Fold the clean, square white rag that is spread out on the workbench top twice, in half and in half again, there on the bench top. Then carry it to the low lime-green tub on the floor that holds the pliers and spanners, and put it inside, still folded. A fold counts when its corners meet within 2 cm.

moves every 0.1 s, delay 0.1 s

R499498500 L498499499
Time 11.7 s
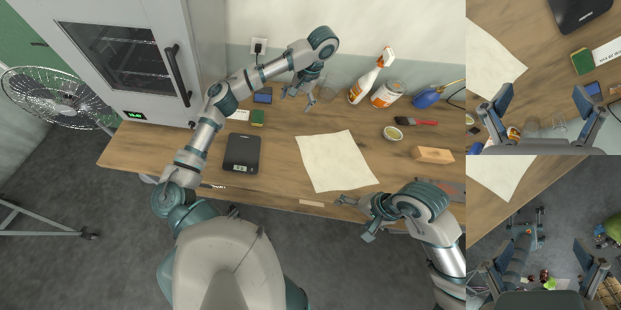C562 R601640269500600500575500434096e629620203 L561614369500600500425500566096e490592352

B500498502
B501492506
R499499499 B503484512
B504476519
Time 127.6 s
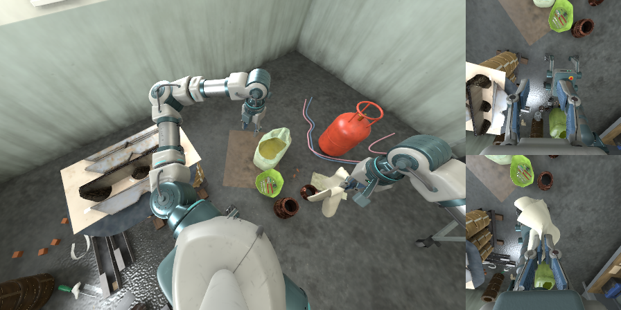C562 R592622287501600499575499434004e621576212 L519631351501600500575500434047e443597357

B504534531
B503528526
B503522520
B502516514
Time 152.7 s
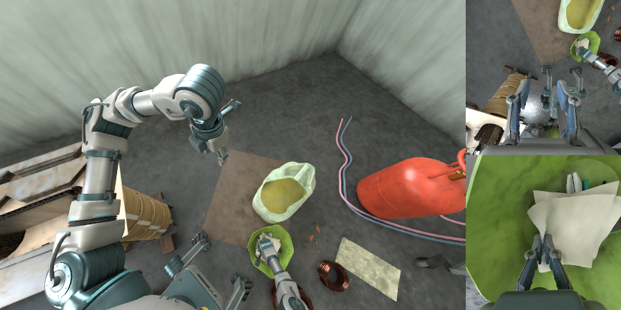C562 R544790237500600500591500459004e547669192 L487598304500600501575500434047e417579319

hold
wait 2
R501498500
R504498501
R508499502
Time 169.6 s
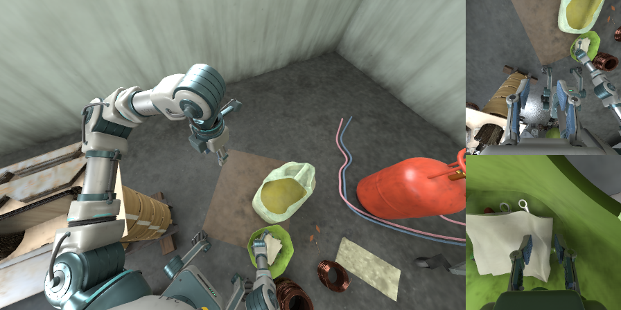C562 R542798236510599498415510552039e525675197 L487598304500600501575500434047e418579319

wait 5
R499497498
hold
R499496498
hold
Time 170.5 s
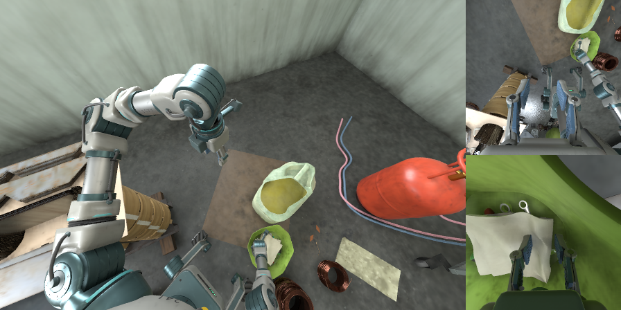C562 R541798236510599498415510552039e524675198 L487598304500600501575500434047e418579319

hold
R500497498501500500500
R500498498503500499500
R500499498505499498500
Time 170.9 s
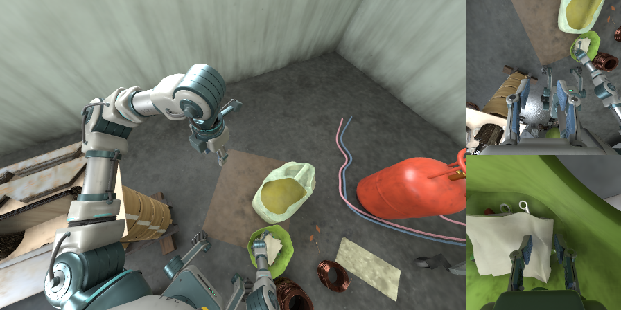C562 R542799236511599499415510552039e525675197 L487598304500600501575500434047e418579319

R499499498
R499498499
hold
hold
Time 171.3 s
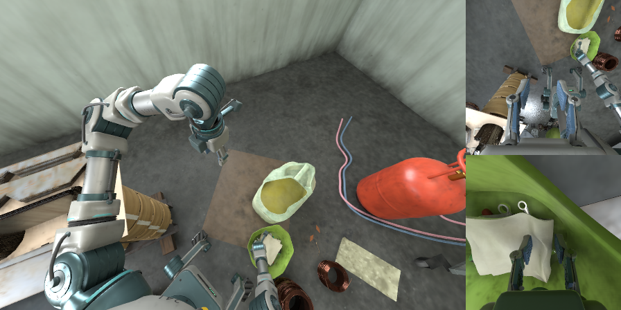C562 R542799236512599503415509551039e527677193 L487598304500600501575500434047e418579319

hold
hold
R501496498500500500493
R502496496501500500484
R503496496
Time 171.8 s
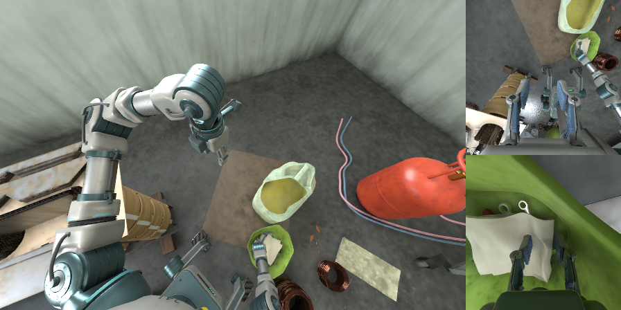C562 R542799236512599503415509551036e528677193 L487598304500600500575500434047e418579319

R503496497500500500490
R503496497500500500490
R503497496500500500490
R503497496500500500492
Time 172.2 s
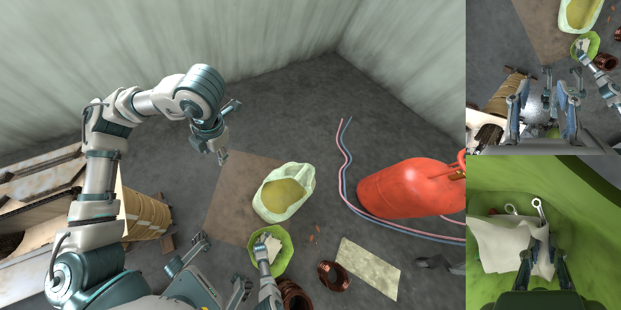C562 R544798235513599503415509551015e531677189 L487598304500600501575500434047e418579319

R503497496500500500493
R503497497500500500495
R502496498501500500495
R502496498
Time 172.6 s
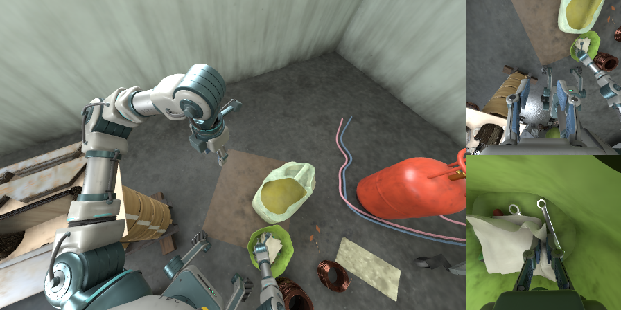C562 R545798234513599503415510551008e532677188 L487598304500600501575500434047e418579319

hold
R501498498
hold
R500497499
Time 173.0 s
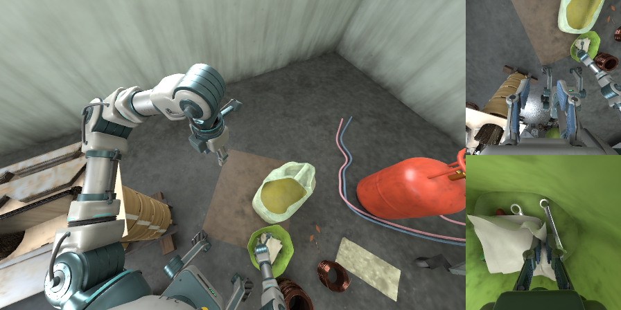C562 R546798233513599503415509551008e534677187 L487598304500600501575500434047e418579319

R500497499
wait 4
R500497499
hold
hold
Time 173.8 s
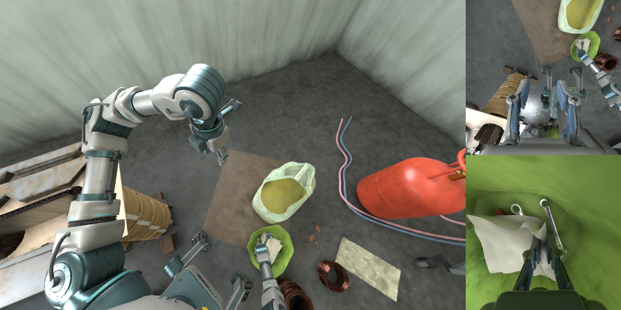C562 R546798233513599503415509551008e534677187 L487598304500600501575500434047e417579319

hold
R501488499500499502500
R502477499501498503500
R503466499502497505500
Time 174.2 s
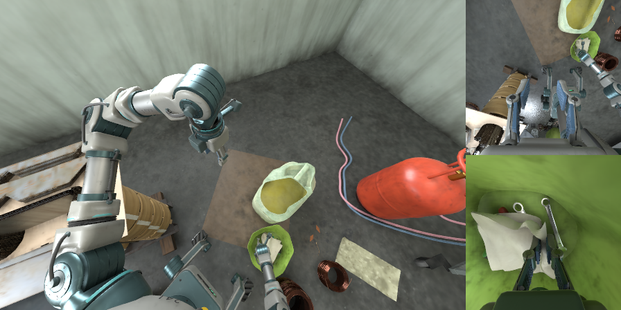C562 R546795233512599503414508550008e537677184 L487598304500600500575500434047e418579319

R503460499502496506500
R503459500500494506500
R502462500498491505500
R503466501495487503500
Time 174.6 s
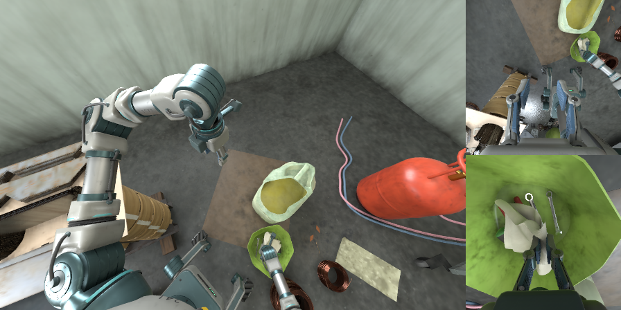C562 R547779233504600506410501544008e553673170 L487598304500600501575500434047e417579319

R503471501493485503500
R504471502493484502500
R504470501493484502500
R503470501493483502500
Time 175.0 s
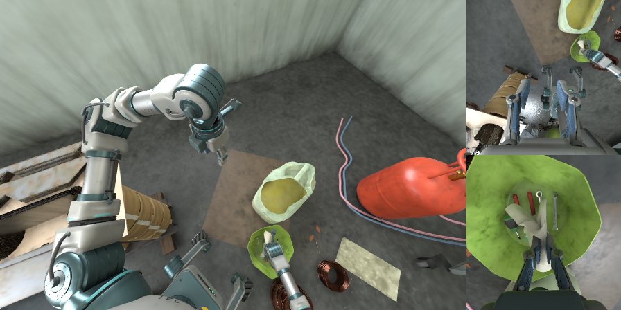C562 R549766234501600497403502522008e562667170 L487598304500600501575500434047e417579319

R502471501492483502500
R502472501492484502500
R501473501493484501500
R499478501495483499500
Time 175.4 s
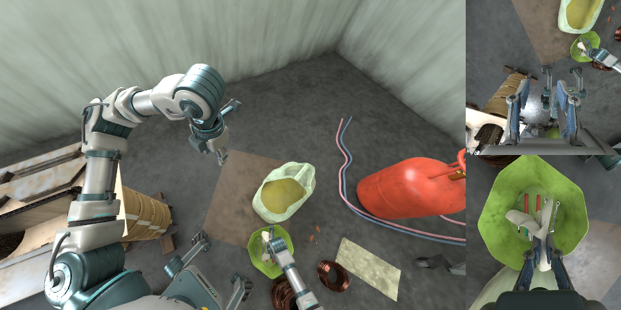C562 R550754234501599487400500498008e567661173 L487598304500600501575500434047e417579319

R498483500496482498500
R498485500496483498500
R499485501496483498500
R498486500496483497500
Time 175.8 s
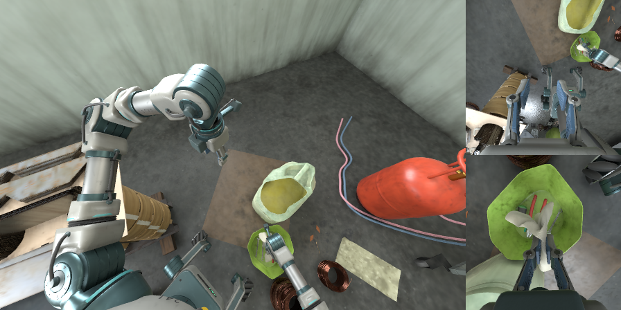C562 R549747234508598482404502471007e570658176 L487598304500600501575500434047e417579319

R498486500496483497500
R498485501496483497500
R496485501496483497500
R496486500497483497500e503492512
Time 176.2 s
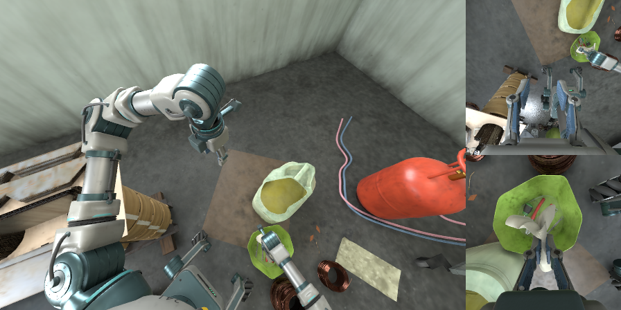C562 R549741235518596479415504447007e571655180 L487598304500600501575500434047e417579319

R497486499497483498500
R497486500496483498500
R496487501496483497500
R495488501496483497500
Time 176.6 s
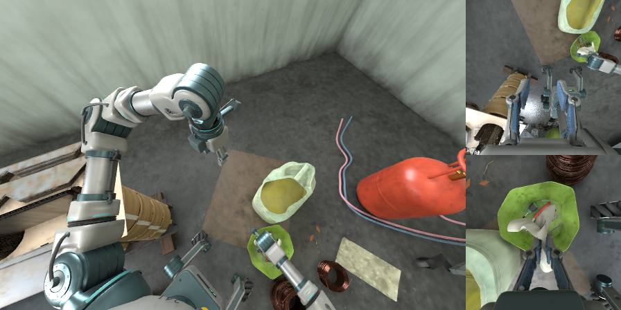C562 R547735235527594480432504426007e573651184 L487598304500600501575500434047e417579319

R494489501496484497500
R494489501496484497500
R495489502497483498500
R494490502497483498500
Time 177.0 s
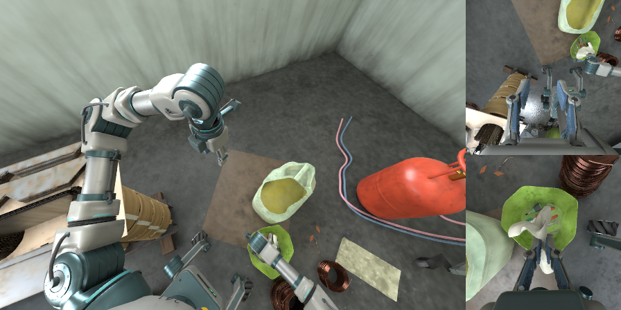C562 R545731235536592483453502412007e573649188 L487598304500600501575500434047e417579319

R492491502497483497500
R492492503498483498500
R492493502499483499500
R490494502500482499500
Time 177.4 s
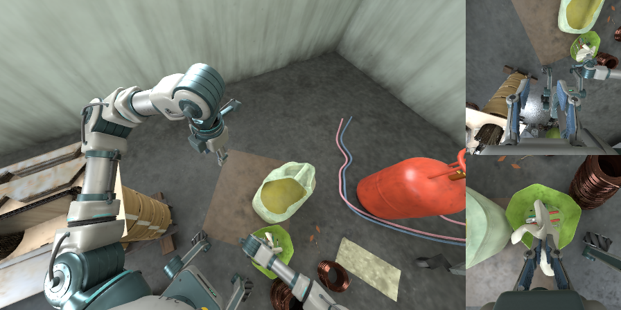C562 R542728237542590490478500402007e573646192 L487598304500600501575500434047e417579319

R489495503500482499500
R489495504500483499500
R489495504500483500500
R488496504500482500500
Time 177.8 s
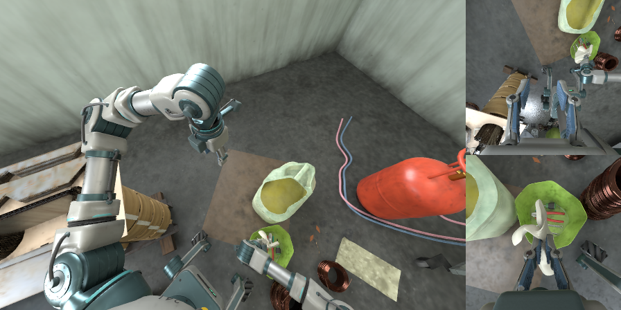C562 R537726238545589502505500400006e572644195 L487598304500600501575500434047e417579319

R486497504501482499500
R486499503501483499500
R486500503500483500500
R485499504500482500500
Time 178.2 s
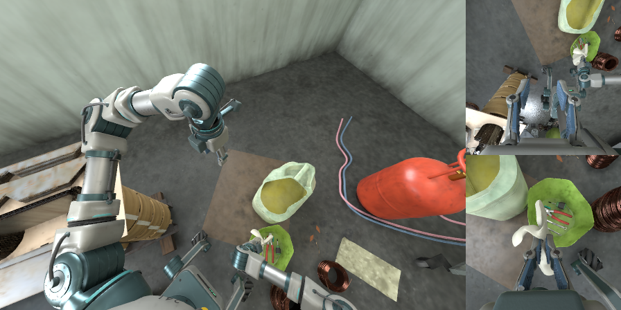C562 R531726240543589515532500405006e572643198 L487598304500600501575500434047e417579319

R485498504501482500500
R485498504501483500500
R486498505500483499500
R486498504500482499500
